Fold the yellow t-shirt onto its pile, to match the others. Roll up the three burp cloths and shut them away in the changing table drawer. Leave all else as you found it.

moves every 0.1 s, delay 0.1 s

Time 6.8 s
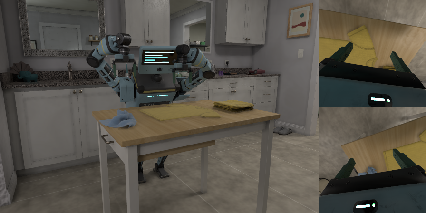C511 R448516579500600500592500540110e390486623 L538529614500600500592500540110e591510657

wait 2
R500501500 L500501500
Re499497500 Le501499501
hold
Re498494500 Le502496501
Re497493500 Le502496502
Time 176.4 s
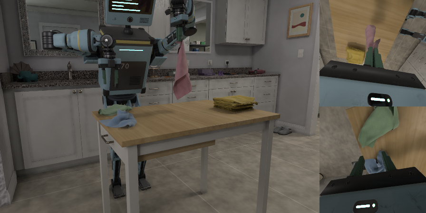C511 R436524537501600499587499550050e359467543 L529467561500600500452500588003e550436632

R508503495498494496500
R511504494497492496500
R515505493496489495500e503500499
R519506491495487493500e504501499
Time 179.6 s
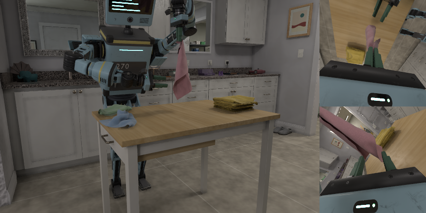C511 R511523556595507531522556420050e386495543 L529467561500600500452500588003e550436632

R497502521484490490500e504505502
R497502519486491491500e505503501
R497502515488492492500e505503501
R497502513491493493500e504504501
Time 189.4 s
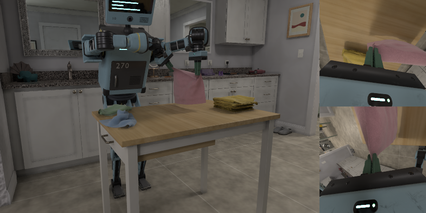C511 R524509612558575532434566464002e428467552 L556516560500600500452500588003e563460637

R502498501 L502503500
R498501500 L498504499
R494503498 L494505498
R492505497 L491505496
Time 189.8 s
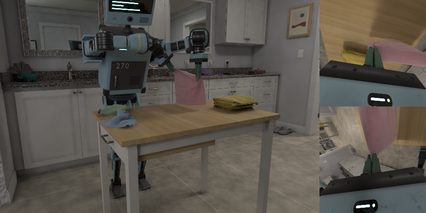C511 R523509612558574532435567464002e427468552 L555518560500600500452500588003e563460637

R490506496 L490505495
R488508495 L489506495
R486508495 L488506494
R486509495 L487506494
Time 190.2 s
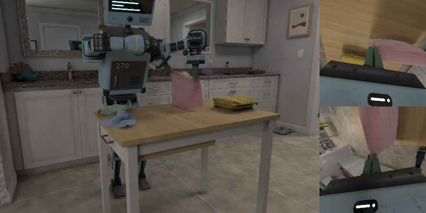C511 R518512610559574532435567464002e422470549 L550520557500600500452500588003e561462634

R487509495 L486507494
R487510496 L487508495
R487511495 L487509495
R486512495500500501500 L487510495
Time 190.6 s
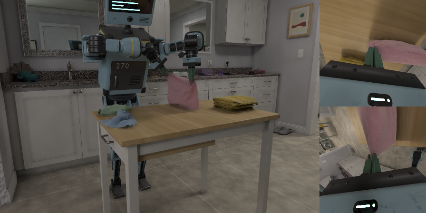C511 R512517608559574532435567464002e417473546 L545524555500600500452500588003e559463631

R485513495499500502500 L486512494
R485515495499500502500 L486514494
R484516494499500503500e489501496 L485515495
R483517494498500504500 L484515494
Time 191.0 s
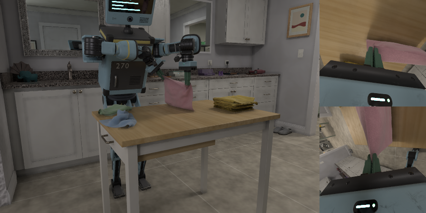C511 R506523605556577531432564463002e412474544 L538530552500600500452500588003e556466627

R483518494498500504500 L484517494
R483519494498500503500 L484517494
R482519493498500503500 L484517494
R482519494499500503500 L483517494
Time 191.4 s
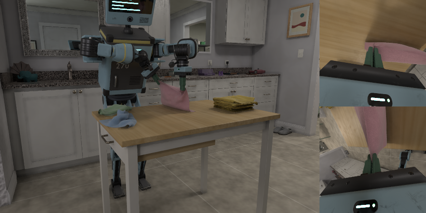C511 R498531602552580529429559461002e407476543 L531537550500600500452500588003e552470623

R483518494499500502500 L484517494
R484518494 L484516493
R484517494 L484516493
R483518494500500501500 L483516493
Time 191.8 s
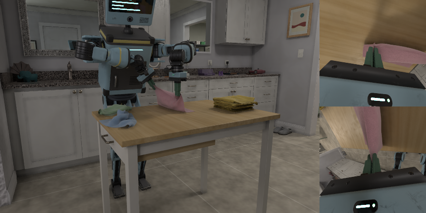C511 R491539600551582528428558461002e400481542 L524544547500600500452500588003e548474619

R483518493 L483516494
R482519493 L483516493
R482519493 L482516493
R482520493 L481516493
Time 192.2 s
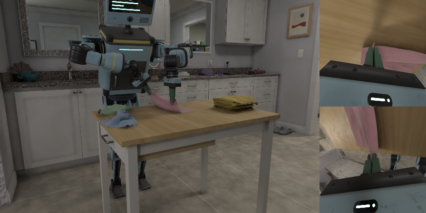C511 R482549596550582528428557461002e392485541 L515552543500600500452500588003e541479614

R482519493 L482516493
R483518492 L483517493
R484518493 L485515493
R485517494e486505500 L485514494
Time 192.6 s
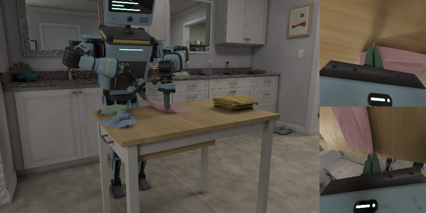C511 R476556593550582528428558461002e384489541 L509558540500600500452500588003e534483611

R486515495e487504500 L487512495
R488512495e488504501 L489511496
R490510496e490503502 L490508495
R493509497e493502502 L492507497
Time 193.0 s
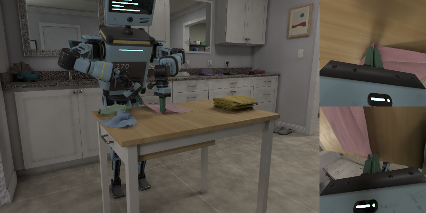C511 R470561591550582528428557461002e379490542 L504563538500600500452500588003e528487608

R496505498e496501501 L496503498
Re499501500
hold
hold
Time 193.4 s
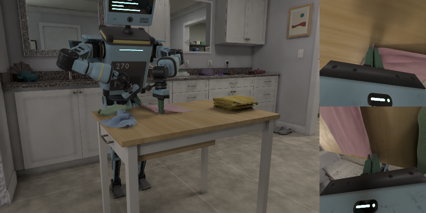C511 R469563591550582528428557461002e378491542 L503564538500600500452500588003e527487608

hold
hold
R499499500500500500514 L500500500500501500510
R498498500500500500520 L501500499500500500523
R498498499 L501499498500500500500
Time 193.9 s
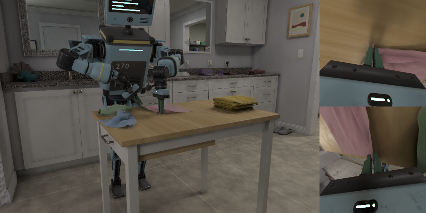C511 R469562591550582528428557461021e377491542 L503564538500600500452500588018e527487608

R498497499 L500498498500500500509
R496495498 L501495498
R495492497 L502492499
R493488497 L502488499
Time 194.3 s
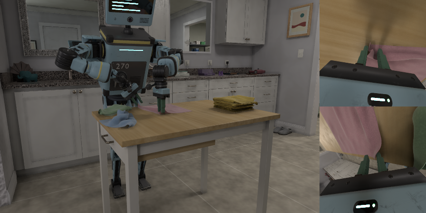C511 R467560590550582528428557461022e375489542 L503562537500600500452500588027e527486608

R492485497500500500503 L502484498
R492484496 L501482498500500500505
R492485496 L501482499500500500503
R494487497 L501485499
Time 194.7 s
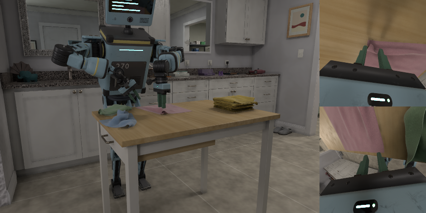C511 R464553588550582527428557461025e370484541 L504554536500600500452500588030e529482608

R495490498 L501489499
L500494500
R499499500 L500498500
R500500500500500500504
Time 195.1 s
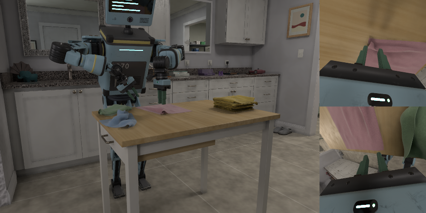C511 R463551587550582528428557461025e368482541 L504551536500600500452500588030e529480608

R500500500
L500500500
R500500500500500500497
hold
hold
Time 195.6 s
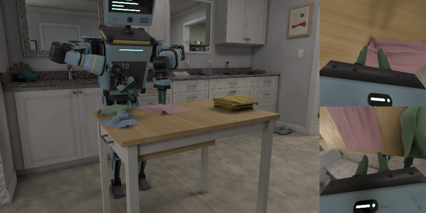C511 R463551587550582528428557461026e368482542 L504551536500600500452500588030e529480608

hold
L504498503499500503505
L508496506497500506503
L512493508496500508500
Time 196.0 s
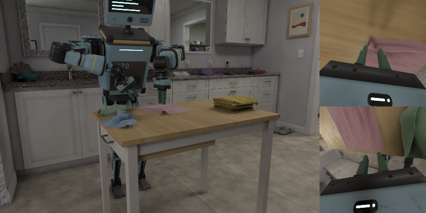C511 R462551587550582528428558461026e368482541 L505551537497600499452500588035e534480610

R500500501 L513492509496500508500e530495517
L515492510496500508500e530496519
L515492511496500509503e529499521
L516490511495500509500
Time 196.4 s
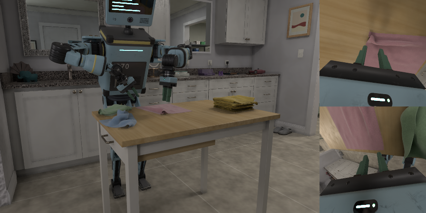C511 R462551588550582528428557461026e368482541 L511547541485599492452500588033e547479618

L517491512495500509505
L517492512496500509500
L516493512496500509500
L514495511495500509500
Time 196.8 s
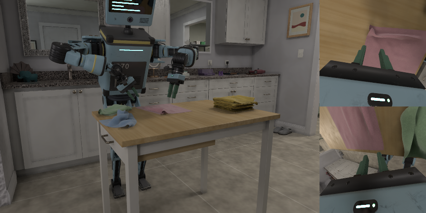C511 R463551588550582528428557461026e368482541 L519543547471594484452500588039e558480629

L513497509495500509500
L512499509496501509500
L512499508496500509504
L512500509495500509500
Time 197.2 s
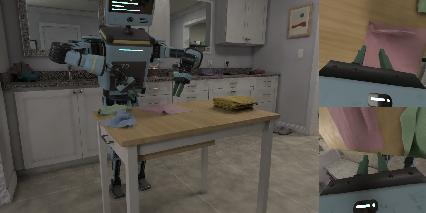C511 R463551588550582528428557461026e368482541 L524542551460589478452500588039e564484639

L512501510495500510500
L512502510495500510500
L512502509495500510500
L511502509495500510500
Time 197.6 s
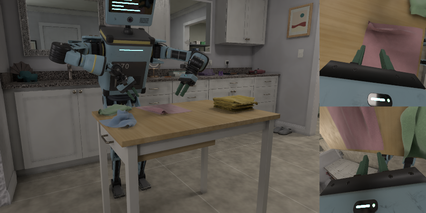C511 R463551588550582528428557461026e368482541 L529543555448580471452500588043e568489648

L511503509495500509500
L511503509495500509503
L511502509495500509500
L509502508495500509495
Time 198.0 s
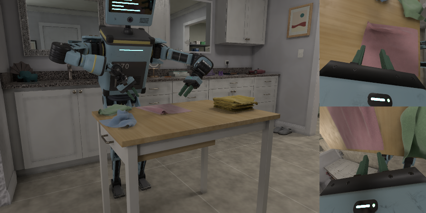C511 R463551588550582528428557461026e368482541 L534544559437570465452500588046e570494655

L508502507496500509496
L508503506497500508500
L507502506497500507500
L506501505497500506500
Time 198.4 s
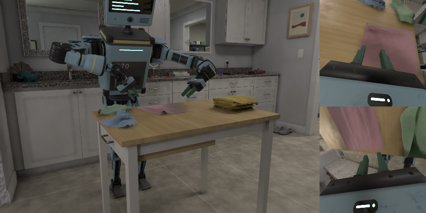C511 R463551588550582527428557461026e368482541 L538544562429559461452500588042e570499660

L504500503497500505500
L502501502498500503500
L501500501
hold
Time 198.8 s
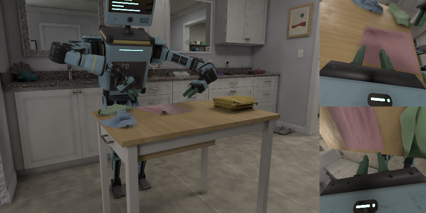C511 R463551588550582527428557461026e368482541 L539545563426553459452500588042e570500661

hold
hold
R502500498500500499500
R506499495499500497500
R511497491497501495500e502498500
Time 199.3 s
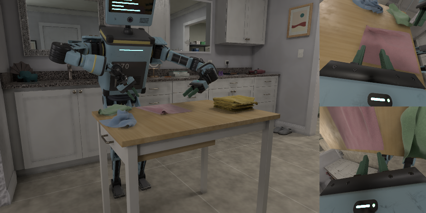C511 R463551587551581527429558461026e368482542 L539545563426553459452500588042e570500661

R517495486496501492500e504498499
R523493481494501489500e503501499
R527491478493500487500e503504500
R531485474492499484500e503503500
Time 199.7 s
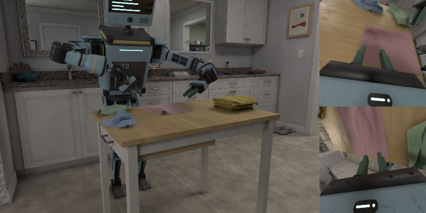C511 R472548580562575521437564457026e370482541 L539545563426553459452500588042e570500661

R532484473490499483500e504505500
R533481472489498481500e504506500
R533476471488497480500e504505500
R530476472487495480500e504506500
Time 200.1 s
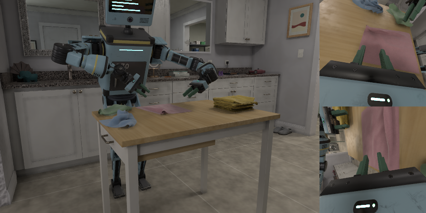C511 R486540568580558513457572445026e372483541 L539545563426553459452500588042e570500661

R528475474485493480500e504507501
R525475476484492481500e505508501
R520477480483491482500e505509501
R516481484483489484500
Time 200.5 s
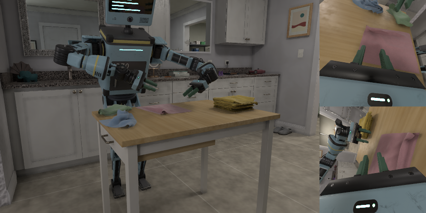C511 R498529558593536512485566426026e375486541 L539545563426553459452500588042e570500661

R512486487482488487500
R508491488481487489500
R504498491482486492500e505508501
R501503492482486495500e505509502
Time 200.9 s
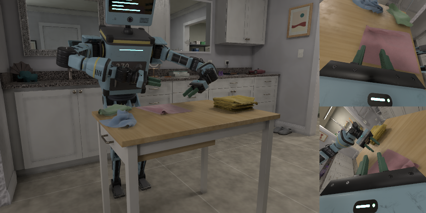C511 R503524552594522525514540410026e378489541 L539545563426553459452500588042e570500661

R498510492483487498500e505508501
R495514491483488501500e505506501
R493519490484488503500e505506501
R492519489486489504500e505504501
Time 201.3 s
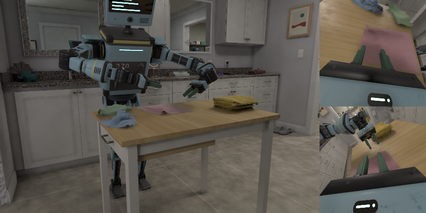C511 R501529548589529535530519407026e380492542 L539545563426553459452500588042e570500661

R490523489488491506500e504505501
R489520489489492506500e503504501
R489519489490493506500e503503501
R490518490491495506500e503503501
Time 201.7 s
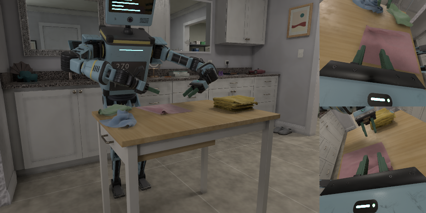C511 R497538543581542541543505410026e382494543 L539545563426553459452500588042e570500661

R492515491493496506500e503502501
R493512494496497505500e503501500
R495508495497498503500e501501500
R497503497
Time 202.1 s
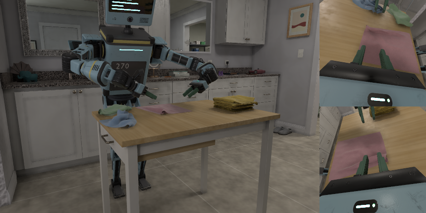C511 R494544540575552541547501412026e382495543 L539545563426553459452500588042e570500661

hold
R500500500
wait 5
R500499500
hold
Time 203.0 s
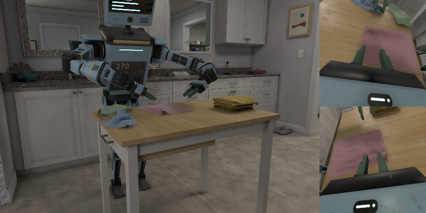C511 R493545540575553541548500412026e382495543 L539545563426553459452500588042e570500661

hold
hold
R502504500500500501503 L500504498
R505508500500500501506 L500508497
R508511501 L501511497
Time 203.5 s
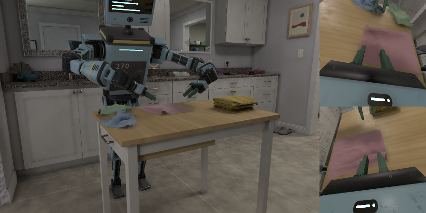C511 R494546540574553541548500412032e384496543 L539546563426553459452500588042e569501660

R509512501500500500504 L501512496
R509513500 L501513496
R509514499500500500503 L501513496
R509514500 L501513495
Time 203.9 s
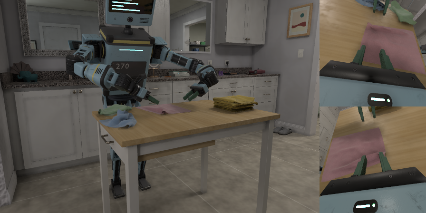C511 R498551540574553541548500412039e389499544 L540551561426553459452500588042e567504657

R508514500500500500503 L501514496
R505512500 L501513498
R504512500 L500511499
R502511500 L501510499
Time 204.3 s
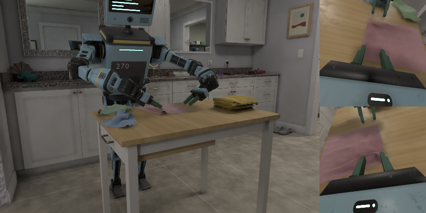C511 R501557540574553541548500412042e393503546 L540557560426553459452500588042e565506655

R500509500 L500509499
R499509500 L500509500
R500509500 L500508500
R500508500 L500508500
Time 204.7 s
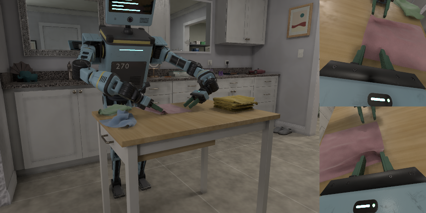C511 R501561540574553541548500412042e394506547 L540561560426553459452500588042e564508654

R500506499 L500507500
R500505500 L500506500
R501504500 L500504500
R500504500
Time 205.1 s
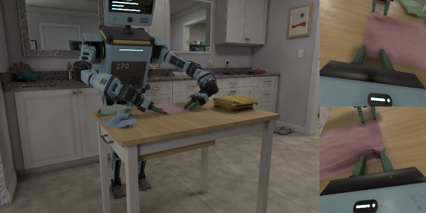C511 R501563539574553541548500412042e395507548 L540563560426553459452500588042e563509653

hold
hold
R498504500
R496504499
R494504498
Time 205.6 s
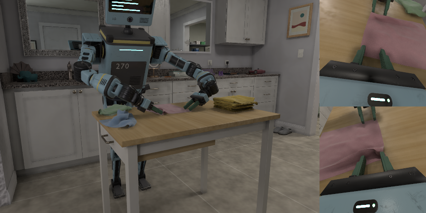C511 R501563539575553541548500412042e394507548 L540563560426553459452500588042e563509653

R493504497
R492503496
R492503495
R492503496
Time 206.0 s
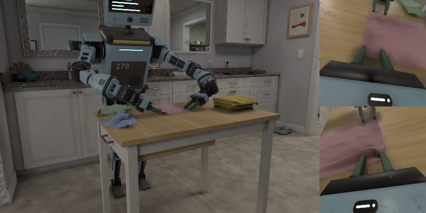C511 R498563538575553541548500412042e392507548 L540563560426553459452500588042e563509653

R492503496
R492503496
R493503496
R494503497
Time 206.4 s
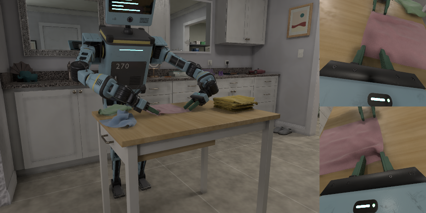C511 R495563537575553541548500412042e390507548 L540563560426553459452500588042e563509653

R495503498
hold
hold
R499503499
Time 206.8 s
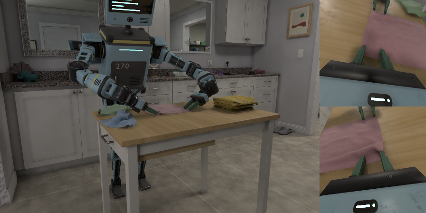C511 R494563536575553541548500412042e389507547 L540563560426553459452500588042e563509653

hold
R499503499499500501490 L500503500501500499490
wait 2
R499503499500500501497
hold
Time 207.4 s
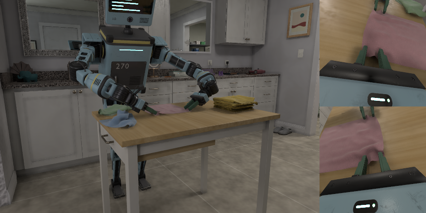C511 R494563536574553541548500412029e389507547 L540563560426553459452500588032e563509653

hold
R500503499500500501491 L500503500500500500490
hold
R499503500 L500503500501500500497
